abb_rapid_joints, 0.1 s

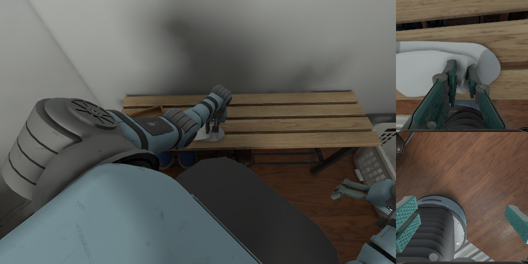R joints 32 0 84 0 -115 0, 455 -211 650, 0 0 -100, 0 -100 0, 120. L joints 33 10 42 2 -75 35, 446 323 494, -2 11 -99, 65 -75 -9, 16. Torso joints 172. Camera 83 48 1238, 36 35 -86, 69 -72 -1
T_ROB_R: MoveAbsJ [31.6,-0.1,84.0,-0.1,-115.0,0.0], vmax, fine, tool0;
T_ROB_R: g_MoveTo 120.0;
T_ROB_L: MoveAbsJ [33.1,10.1,41.6,2.4,-75.1,34.5], vmax, fine, tool0;
T_ROB_L: g_MoveTo 16.4;
Set_torso [172.0];

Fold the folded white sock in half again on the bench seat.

T_ROB_L: MoveAbsJ [33.3,8.3,41.5,-0.1,-73.5,36.3], vmax, fine, tool0;
T_ROB_L: g_MoveTo 49.7;
